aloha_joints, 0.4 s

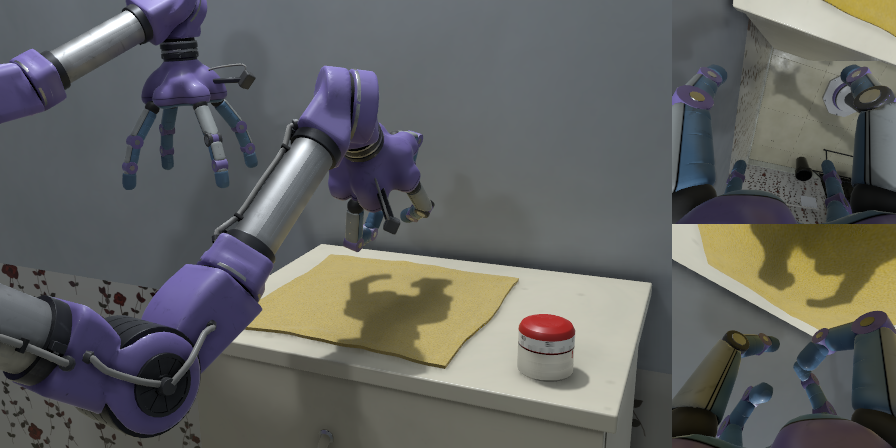R joints 45 9 82 51 -98 -56, 849 -277 117, 71 20 -67, -6 97 23, 38, tips 0 -22 178, 34 0 132, 0 35 179, -34 0 132. L joints 81 -14 32 59 -148 146, 772 70 159, 1 -3 -100, -32 -95 2, 195, tips 0 110 179, 110 0 179, 0 -110 179, -110 0 179. Camera -76 -865 404, 77 58 -27, 59 -80 -3
[1.420, -0.252, 0.564, 1.038, -2.590, 2.540, 1.00, 0.000, 0.110, 0.179, 0.110, 0.000, 0.179, 0.000, -0.110, 0.179, -0.110, 0.000, 0.179, 0.786, 0.160, 1.439, 0.886, -1.703, -0.981, 0.19, 0.000, -0.022, 0.178, 0.034, 0.000, 0.132, 0.000, 0.035, 0.179, -0.034, 0.000, 0.132]

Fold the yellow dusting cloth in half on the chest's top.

[1.418, -0.252, 0.568, 1.041, -2.592, 2.542, 1.00, 0.000, 0.110, 0.179, 0.110, 0.000, 0.179, 0.000, -0.110, 0.179, -0.110, 0.000, 0.179, 1.037, 0.012, 1.020, 0.744, -1.824, -1.052, 0.19, 0.000, -0.023, 0.178, 0.034, 0.000, 0.132, 0.000, 0.035, 0.179, -0.035, -0.001, 0.132]
